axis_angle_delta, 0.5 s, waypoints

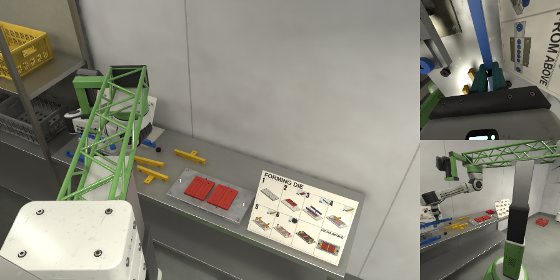R 787 145 109, 0 0 -100, 89 -46 0, 16. Base. Camera -844 -317 1475, 76 1 -65, 0 -100 -1

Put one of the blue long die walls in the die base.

position: -10.1 -16.5 0.6; rotation: -0.62 0.73 -0.29 0.2; gripper: 0.0
base: 0.0 0.0 0.0
